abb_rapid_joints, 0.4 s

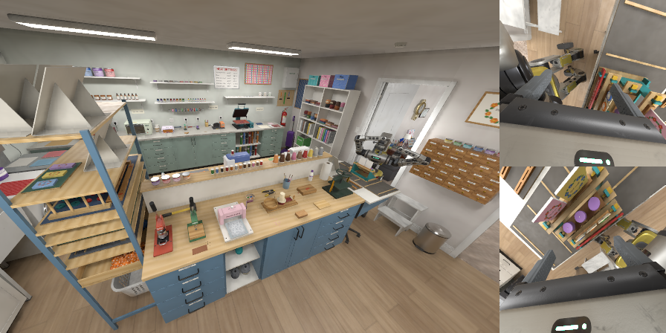R joints 140 14 -80 92 -49 108 -44, 283 -8 343, 18 -4 -98, -74 -67 -10, 110. L joints 149 57 -94 129 -35 105 -32, 210 197 257, -2 1 -100, 94 -34 -2, 110. Torso joints 355. Base. Camera 2900 254 1199, -62 -61 -49, -72 69 5
T_ROB_R: MoveAbsJ [140.0,13.5,-79.8,91.8,-49.3,107.8,-44.5], vmax, fine, tool0;
T_ROB_R: g_MoveTo 109.8;
T_ROB_L: MoveAbsJ [148.7,57.3,-93.9,128.9,-34.6,104.7,-32.3], vmax, fine, tool0;
T_ROB_L: g_MoveTo 109.8;
Set_torso [355.2];
Set_base [0.0,0.0,0.0];

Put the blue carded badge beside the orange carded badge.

Stop;
